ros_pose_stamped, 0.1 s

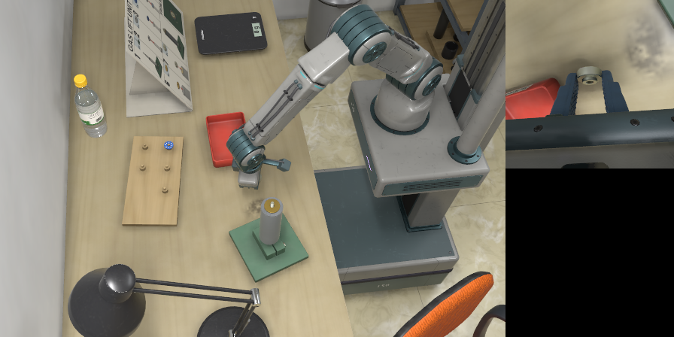R 489 153 52, -15 -24 -96, 25 93 -28, 28. Camera 625 968 1341, -9 -54 -83, -99 13 2
pose: {position: {x: 0.4887, y: 0.1525, z: 0.0518}, orientation: {x: -0.137, y: -0.980, z: 0.133, w: 0.056}}
gripper: {position: 0.0281}

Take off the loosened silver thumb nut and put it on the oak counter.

pose: {position: {x: 0.4976, y: 0.1580, z: 0.0511}, orientation: {x: -0.088, y: -0.981, z: 0.124, w: 0.122}}
gripper: {position: 0.0000}
